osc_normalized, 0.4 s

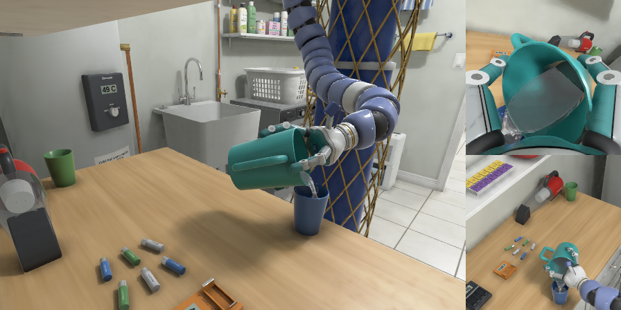R 762 237 154, 90 -38 -23, -42 -88 -22, 116, tips 0 -64 147, 57 33 147, -61 30 147. Camera 1182 528 362, -65 -67 -36, -72 70 1

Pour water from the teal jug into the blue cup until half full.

[0.027, -0.045, -0.040, 0.341, 0.152, -0.003, -0.43, 0.000, 0.000, 0.000, 0.000, 0.000, 0.000, 0.000, 0.000, 0.000]
